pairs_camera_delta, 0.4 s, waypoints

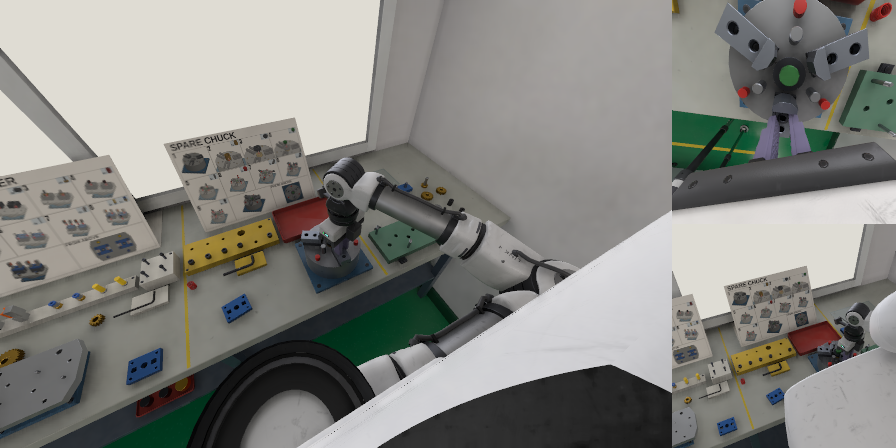R 15 62 599, 0 66 75, 68 -55 49, 15. Base. Head -26 49. Camera 1465, 0 -66 -75

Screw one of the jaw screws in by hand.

position x=-1 y=+1 z=-1 rotation rx=+0.0 ry=+9.5 rz=+10.9 grip=-15 | base forward=+0 left=+0 turn_left=+0.0
